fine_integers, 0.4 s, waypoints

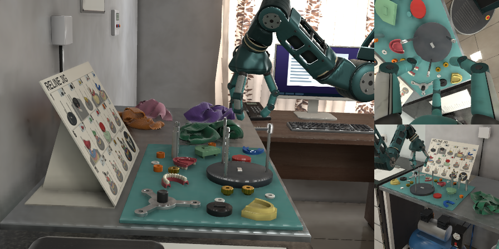R 496 -119 186, -2 -3 -100, -20 98 -3, 65, tips 0 -45 153, 34 20 152, -34 20 152. Base. Camera 984 862 400, -32 -92 -23, -95 32 3
49629,-11922,18579,3168,-31049,456,6540,0,-4460,15262,3402,1964,15240,-3388,1956,15239,0,0,0

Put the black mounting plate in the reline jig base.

49685,-7081,17946,5481,-30928,35,6833,0,-4290,15272,3667,2075,15292,-3654,2067,15291,0,0,0
